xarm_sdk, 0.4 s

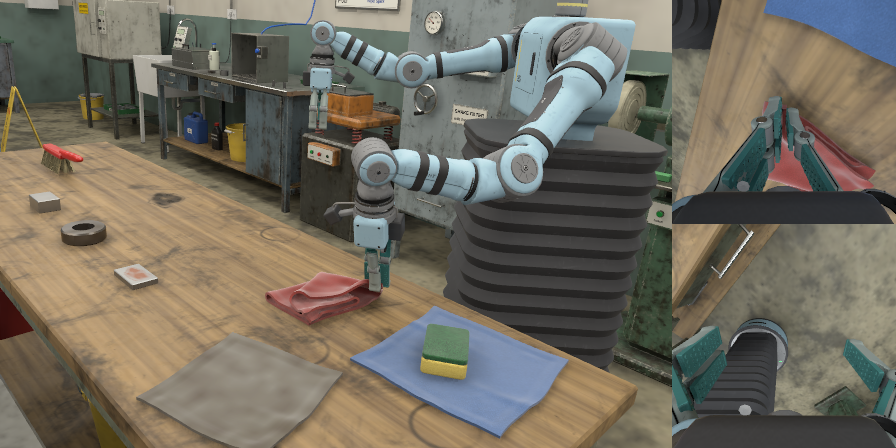R 553 -212 208, 0 0 -100, 0 -100 0, 120. L 405 394 50, -10 -23 -97, 25 94 -25, 4. Camera 462 1321 484, 2 -94 -34, -100 -4 5
right.set_servo_cartesian([553.0, -211.9, 207.8, 180.0, 0.0, 0.0])
right.set_gripper_position(850)
left.set_servo_cartesian([405.4, 393.8, 50.5, -165.7, -1.9, 164.8])
left.set_gripper_position(28)

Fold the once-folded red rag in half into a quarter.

right.set_servo_cartesian([552.6, -211.9, 208.0, 180.0, 0.1, 0.0])
left.set_servo_cartesian([407.5, 397.7, 53.4, -166.1, -2.3, 163.5])
left.set_gripper_position(17)
